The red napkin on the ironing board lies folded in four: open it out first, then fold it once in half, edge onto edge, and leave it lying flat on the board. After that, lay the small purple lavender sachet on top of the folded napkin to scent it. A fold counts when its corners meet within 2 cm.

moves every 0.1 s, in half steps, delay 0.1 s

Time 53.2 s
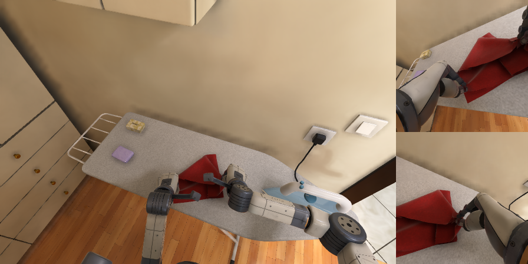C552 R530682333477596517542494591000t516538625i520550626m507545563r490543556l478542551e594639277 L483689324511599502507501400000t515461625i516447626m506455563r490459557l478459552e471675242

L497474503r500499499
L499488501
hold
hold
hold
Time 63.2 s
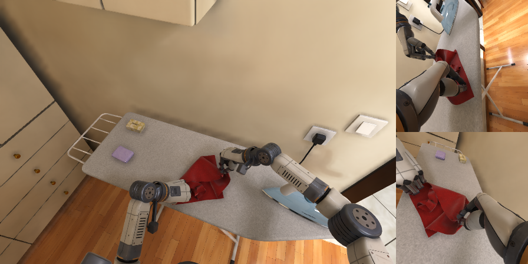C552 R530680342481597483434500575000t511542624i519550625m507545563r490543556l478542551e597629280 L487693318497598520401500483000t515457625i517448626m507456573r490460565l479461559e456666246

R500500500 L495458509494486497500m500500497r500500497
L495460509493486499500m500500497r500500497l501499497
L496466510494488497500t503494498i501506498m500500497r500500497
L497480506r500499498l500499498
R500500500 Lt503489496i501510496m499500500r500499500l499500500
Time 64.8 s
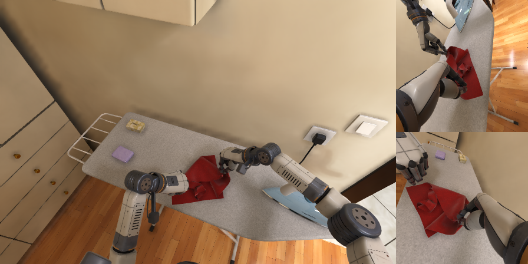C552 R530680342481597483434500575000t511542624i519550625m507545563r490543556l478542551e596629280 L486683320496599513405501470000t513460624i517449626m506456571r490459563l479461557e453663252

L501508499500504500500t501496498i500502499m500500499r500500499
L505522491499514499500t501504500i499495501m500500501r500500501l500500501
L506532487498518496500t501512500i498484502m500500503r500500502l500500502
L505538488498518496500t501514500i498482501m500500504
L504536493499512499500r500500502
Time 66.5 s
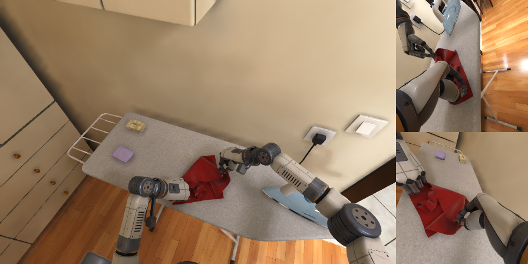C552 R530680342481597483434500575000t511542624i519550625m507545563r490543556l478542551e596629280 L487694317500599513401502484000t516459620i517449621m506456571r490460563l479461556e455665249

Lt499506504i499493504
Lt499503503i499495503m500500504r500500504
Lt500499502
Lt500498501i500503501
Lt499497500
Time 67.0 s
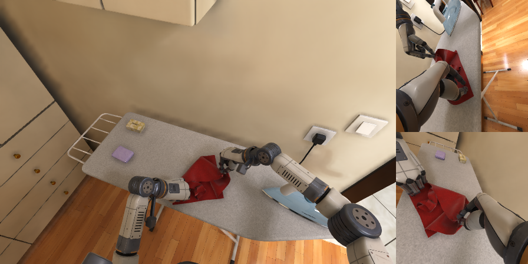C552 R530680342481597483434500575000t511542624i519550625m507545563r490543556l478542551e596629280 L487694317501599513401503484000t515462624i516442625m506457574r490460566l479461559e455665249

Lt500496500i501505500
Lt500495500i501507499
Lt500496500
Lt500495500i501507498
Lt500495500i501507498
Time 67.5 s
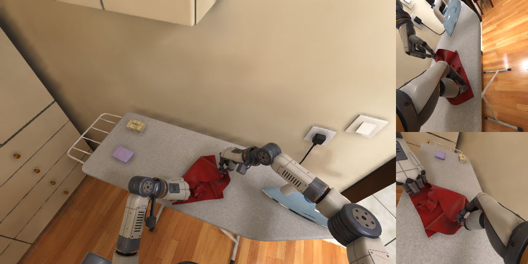C552 R530680342481597483434500575000t511542624i519550625m507545563r490543556l478542551e596629280 L487694317501599513401503484000t515458625i516446626m506457574r490460566l479461559e455665249

Lt501493497i502510497m500500499r500500499
Lt502483493i504521492m500500497r500500497l500500498
Lt503474489i505528487l501500497
Lt502482492i503518492m500500497r500500497
Lt501491497i502509497m500500497r500500497l501500498
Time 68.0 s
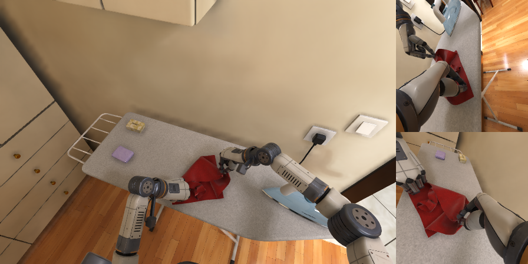C552 R530680342481597483434500575000t511542624i519550625m507545563r490543556l478542551e596629280 L487694317501599513401503484000t515457625i517449626m506456572r490460564l479461558e455665249

Lt502482493i503520492m500500497r500500497l500500498
Lt503476491i503525489m500500497r500500497l500500498
Lt503474489i504527487m500500497r500500497l500500498
Li505525488m500500497r500499497l500499498
Lm500500497l500499498
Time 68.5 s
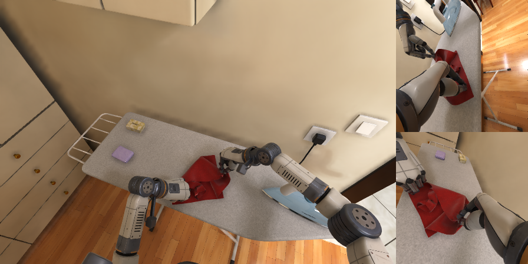C552 R530680342481597483434500575000t511542624i519550625m507545563r490543556l478542551e596629280 L487694317501599513401503484000t513458625i517450625m506456567r490460560l479461554e455665249

Lt505473489m500500497l500499498
Lm500499498r499499499
Ll500499499
Lm500499499r500499499l500499499
Lr500499499
Lr500499499
Lr500498499
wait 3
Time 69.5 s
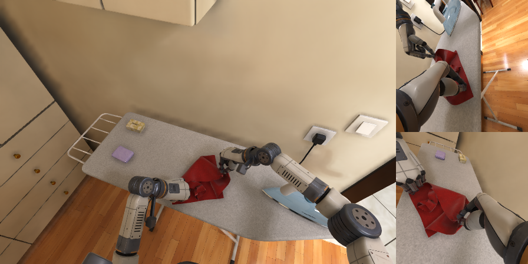C552 R530680342481597483434500575000t511542624i519550625m507545563r490543556l478542551e596629280 L487694317500599513401502484000t513457625i517450625m506455563r490457556l478458551e455665249

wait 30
R500492500e500494500 L499496501e506496500
R500478500e500478500 L499480501e506480500
R500464500e500462500 L500462500e501464501
R500454500e500456500 L500454500e499456501
R500452500e500454500 L500452500e499456501
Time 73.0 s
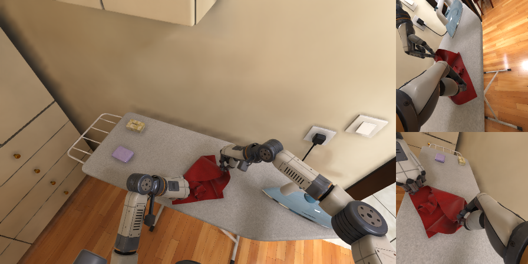C552 R530673342481597483434500575000t511542624i519550625m507545563r490543556l478542551e597624280 L487688317500599513401503484000t512457625i517450625m506455563r490457556l478458551e455661249

R500460500e500458500 L500460500t503500499i500499500m500501504r500502503l501501503e500458500
R500474500e499470499 L500474500t502501499i500498500m500501507r500502506l501502505e501466499
R500490500 Lt502499498i501501499m500501507r500502507l501502506
Lt501495498i501505499r500501504l500501503
Lm500500501r499500500
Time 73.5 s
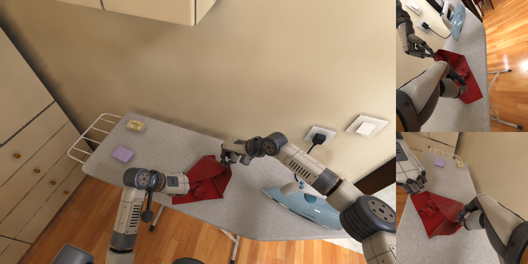C552 R530666342481597483434500575000t511542624i519550625m507545563r490543556l478542551e596615280 L487681317500599513401502484000t514459624i517447626m506456570r490459562l479461556e455651249

Lm500500499l500499499
Li501505498m500500498r500500498
Lr500500499
R499498501501500501500 L500498500500498500500i501503499l500500499
R493494510510504504500 L499498501499484499500t501501499i500496501m500500501r500500501l501500500
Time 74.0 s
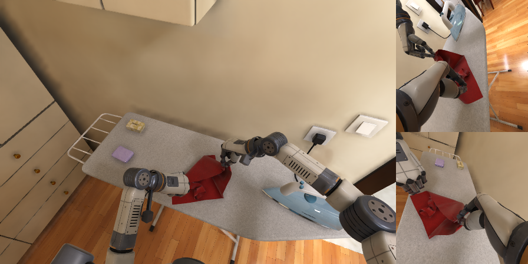C552 R530666342481597483434500575000t511542624i519550625m507545563r490543556l478542551e596616280 L487680317500599513401502484000t513460625i518450625m506456569r490459561l479460556e455652249

R488488519519508506500 L496498502497472497500t501512500i499484502m500500504r500500502l501501502
R486484522522510506500 L496498502498466496500t501520500i499479501m500500505l500501504
R481484524524510506500 L496498502497464495500i498478501m500500504r500500502l500501503
R481484524524508506500 L497496503496466496500i497485499r500500502
R483486522524508506500 L497496503497466497500i498495498r500500502
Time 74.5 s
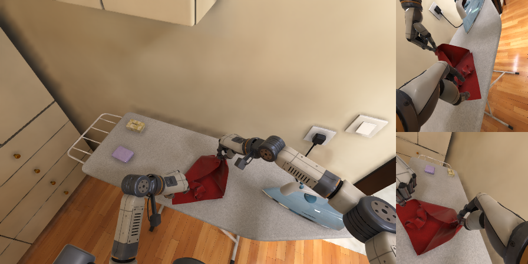C552 R525662348475597503440482578000t511541624i519550625m507545563r490543556l478542551e598616280 L486680318500600510410505457021t514479625i517429627m506457574r490459564l479461559e458654245

R483486522524510506500 L495496503497466497500t501500500r500500502l500500501
R483484522523510507500 L495498503497466497500
R481486521522508506500 L496498502498466496500t500499500
R484488518520506505500 L496498502498464496500t500499500i500501500
R491492510513504504500 L496498502497464497500
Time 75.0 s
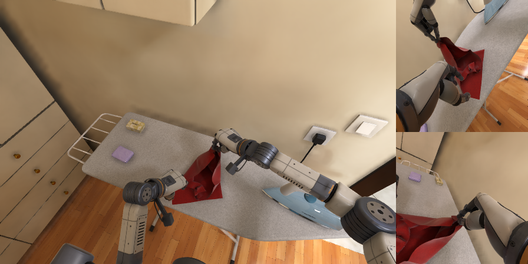C552 R521658355471592526448462577000t511541624i519550625m507545563r490543556l478542551e598617280 L485679318500600507429505430023t515479625i515427625m507457574r490459566l478461560e463656240

L496498502497466497500
L497498503498466496500
L496498502500466494500e532516488
L496498502498466496500
L497498500498466496500
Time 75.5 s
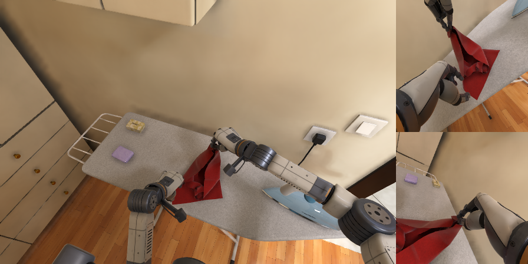C552 R520657356471591530449459576000t511541624i519550625m507545563r490543556l478542551e597619279 L484679319502600505456506410022t515479625i515427625m507457574r490459566l478461560e469660237

L497500500498466496500
L496502499501466496500e520504486
L497500500501466496500e508498483
L497502497500466494500e501496484
L496502499500464494500e502496486
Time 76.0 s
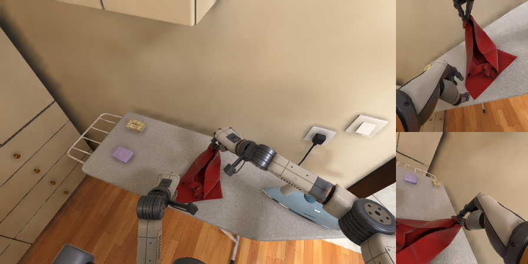C552 R520657356471591530449459576000t511541624i519550625m507545563r490543556l478542551e597619279 L483679319504600506488506401022t515479625i515427625m507457574r490459566l478461560e475662233

L499502499500466494500e502498489
L499502499501466496500e504498490
L497502497501466496500e504500490
L497502497503466494500e504500493
L497504497501466493500e507500495
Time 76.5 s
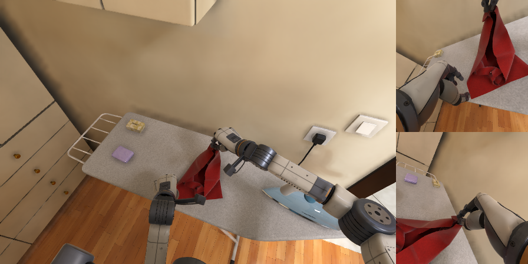C552 R520657356471591530449459576000t511541624i519550625m507545563r490543556l478542551e597619279 L482679318506599508521506403022t515479625i515427625m507457574r490459566l478461560e476661230

L497502497501466493500e507502498
L497502497503466494500e506502503
L497504497501466496500e503504505
L499502499500468494500e503502508
L499500499501480496500
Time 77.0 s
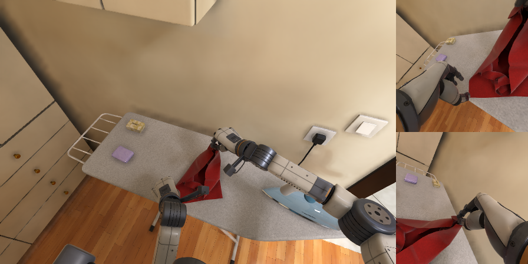C552 R520657356471591530449459576000t511541624i519550625m507545563r490543556l478542551e597619279 L482680317508599512552506415022t515479625i515427625m507457574r490459566l478461560e477662230

hold
L500502500
hold
R500498500
R503482497
R505468494
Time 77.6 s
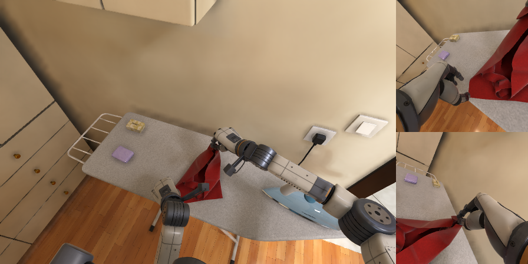C552 R520657356471591530449459576000t511541624i519550625m507545563r490543556l478542551e597618279 L482680317509599513557506418022t515479625i515427625m507457574r490459566l478461560e478662230

R505466494e516474503
R504472496e509478505
R503484497
hold
hold
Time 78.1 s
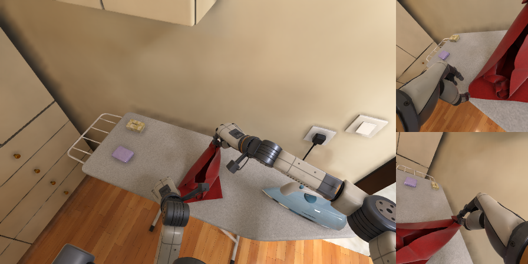C552 R521650355471591530449459576000t511541624i519550625m507545563r490543556l478542551e600614280 L482680318509599513557506418022t515479625i515427625m507457574r490459566l478461560e478662230

hold
R500500500
hold
L499504504501494499500t500497500i500502500e495500503
L496512510505484494500t501490498i501509498m500500498r500500499l501500498e492498503
L495518517507478490500t500496499i500503499m499500500r500501500l501500500e493500505
L495522517508476488500t501490498i501510498m500500499r500500498l500499498e496500504
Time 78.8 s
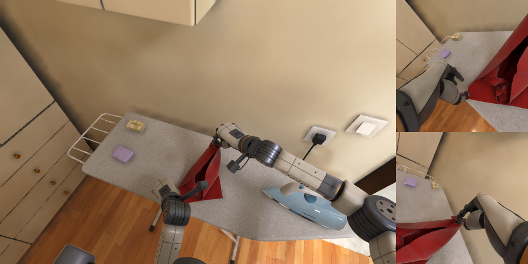C552 R521650355471591530449459576000t511541624i519550625m507545563r490543556l478542551e600614280 L481682319510598516563506423013t516473624i516433624m506457573r490459565l479461559e477662230

L497524519508480491500t500499500i500500501m500500501r500500501l500500501e495498503
L498532514505484494500t500493499i500507499m500500498r500500498l500500499e487496502
L499534513504490496500t499506501i499495501m500500501r500500501l500500501e489496501
L500532508i499495501e497498497
L502522504
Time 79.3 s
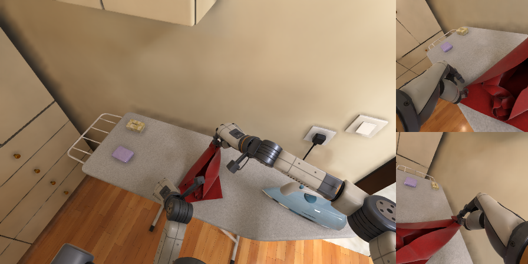C552 R521650355471591530449459576000t511541624i519550625m507545563r490543556l478542551e600614280 L480690323514596523574505433010t515470623i516435624m506457573r490460565l478461559e475661232

L500510500t500503501
L500502500
hold
hold
L500508500
L499514499
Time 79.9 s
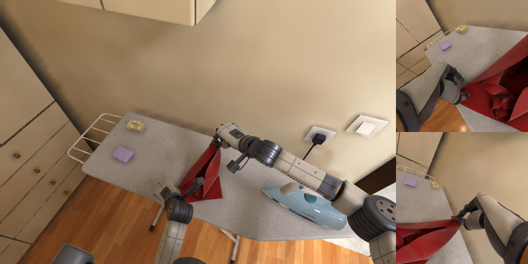C552 R521650355471591530449459576000t511541624i519550625m507545563r490543556l478542551e600614280 L481692324514596523574505433016t515475625i515431625m506457574r490459566l478461559e475661231

L499510499
hold
hold
Lt500494500i500505500
hold
Lt500494500i500505500
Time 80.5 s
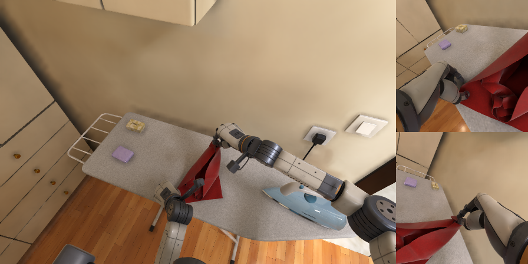C552 R521650355471591530449459576000t511541624i519550625m507545563r490543556l478542551e600614280 L480694324514596523574505433013t515473625i515434625m506457574r490459566l478461560e476661231

Lt499495500i500505500
Lt499495500i500505500
Lt500494500i501505500
Lt500494500i501505500
Lt500494499i501505500
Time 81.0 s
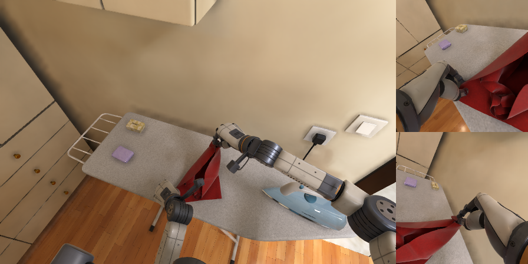C552 R521650355471591530449459576000t511541624i519550625m507545563r490543556l478542551e600614280 L480694324514596523574505433001t515465625i516441626m506457574r490459566l478461560e476661231

Lt499494499i500505500
Lt499494500i500505500
Lt500496500i501506499
Lt500494500i501507498
Lt500494499i501507498
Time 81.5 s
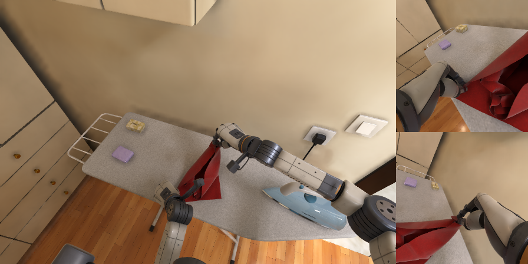C552 R521650355471591530449459576000t511541624i519550625m507545563r490543556l478542551e600614280 L480694324514596523574505433000t515460625i516446626m506457574r490459566l478461560e476661231

Lt501494498
Lt501489495i502513495m500500498r500500498l501500498
Lt501487495i502515495m500500497r500500497
L500502500m500500497r500500497l501499497
Lm500500497r500500497
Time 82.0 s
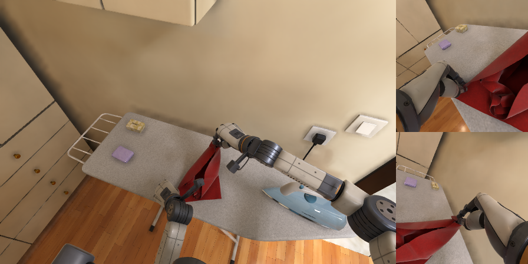C552 R521650355471591530449459576000t511541624i519550625m507545563r490543556l478542551e600614280 L480694324514596523574505433000t515460625i516447626m506457572r490459563l479461558e476661231

Lm500500497r500500497l501500498
Lt502483494i503515494m500500497r500500497l500500498
Lt502482494i503516494m500500497r500500497l500500498
Lt502485495i502514495m500500497l500500498
Lt502483494i500516494m500500497r500499497l500499498
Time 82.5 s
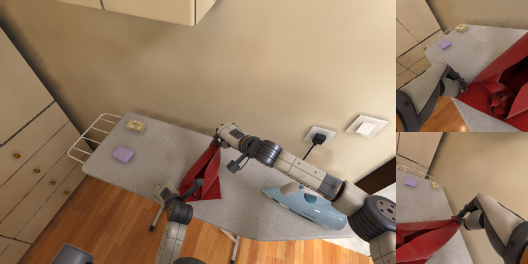C552 R521650355471591530449459576000t511541624i519550625m507545563r490543556l478542551e600614280 L480694324514596523574505433000t514460625i519448626m506457567r490460559l479460554e476661231

Lt503480492i501518492m500500497l500499498
Lt505478491i504520491m500499498l500499498
Lt506476490i504522490r500499499
Lt506475490i503523489m500499499l500499499
Lt507475490i504523489r499499499
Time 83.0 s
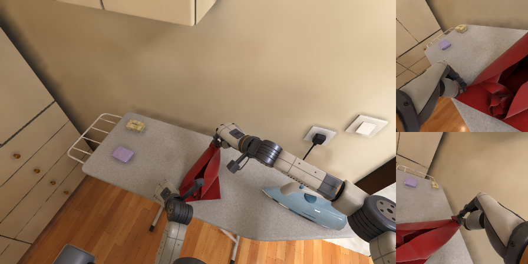C552 R521650355471591530449459576000t511541624i519550625m507545563r490543556l478542551e600614280 L481694324514596523574505433000t510459624i517450625m506456563r490458556l478459551e476661231

Lr499499499
hold
hold
hold
L496474507497514503500
L495444514495526506500
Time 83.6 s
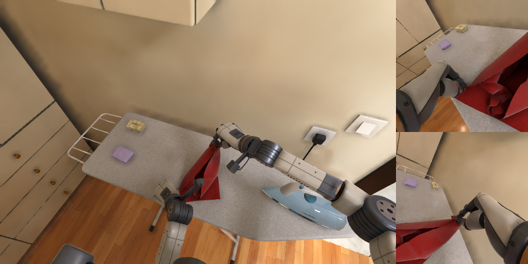C552 R521650355471591530449459576000t511541624i519550625m507545563r490543556l478542551e600614280 L481694324514597522574505433000t509458624i517450625m506455563r490457556l478458551e476661231

L495434517496530507500
L496446513496526504500t508483494i503516493
L499466507499516501500t507488496i501510496
L500488503500506500500i502510496
hold
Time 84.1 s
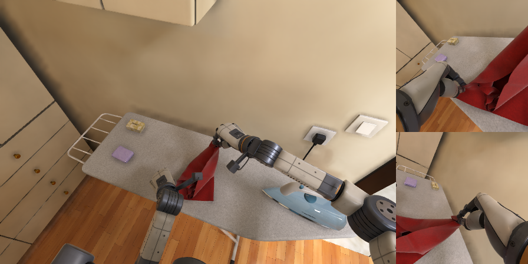C552 R521650355471591530449459576000t511541624i519550625m507545563r490543556l478542551e600614280 L479680327514598516557505418000t508458624i517450625m506455563r490457556l478458551e465657238

hold
hold
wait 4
R507494495497500497500 L493474507503512503500e474486509
R516490491496500496500 L487448515503524505500
R520486486494500497500 L487436518505530507500
